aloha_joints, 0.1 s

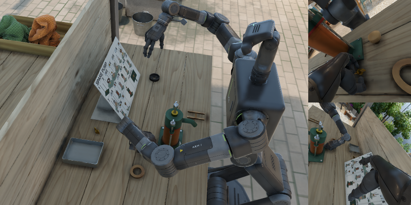R joints 87 71 -62 100 112 -76 -28, 449 -304 1105, 4 7 -100, 53 85 9, 96, tips 15 -12 123, 24 103 125, 7 106 125, -10 40 66, -21 39 60. L joints 68 16 -89 64 105 -90 -116, 409 67 760, 0 0 -100, 95 31 0, 17, tips 17 -25 106, 17 -69 108, 6 -43 73, -10 -40 66, -21 -39 60. Torso joints 295. Base. Camera 318 943 2000, 6 -70 -71, -99 -15 6
[1.183, 0.288, -1.554, 1.125, 1.829, -1.577, -2.032, 0.18, 0.017, -0.025, 0.106, 0.017, -0.069, 0.108, 0.006, -0.043, 0.073, -0.010, -0.040, 0.066, -0.021, -0.039, 0.060, 1.518, 1.245, -1.082, 1.740, 1.959, -1.324, -0.490, 1.00, 0.015, -0.012, 0.123, 0.024, 0.103, 0.125, 0.007, 0.106, 0.125, -0.010, 0.040, 0.066, -0.021, 0.039, 0.060, 0.295, 0.000, 0.000, 0.000]

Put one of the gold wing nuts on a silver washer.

[1.182, 0.288, -1.555, 1.124, 1.828, -1.576, -2.033, 0.10, 0.018, -0.030, 0.106, 0.018, -0.064, 0.108, 0.006, -0.043, 0.074, -0.010, -0.040, 0.066, -0.021, -0.039, 0.060, 1.518, 1.245, -1.082, 1.739, 1.959, -1.325, -0.489, 1.00, 0.015, -0.012, 0.123, 0.023, 0.105, 0.124, 0.006, 0.106, 0.126, -0.010, 0.041, 0.065, -0.021, 0.040, 0.059, 0.295, 0.000, 0.000, 0.000]
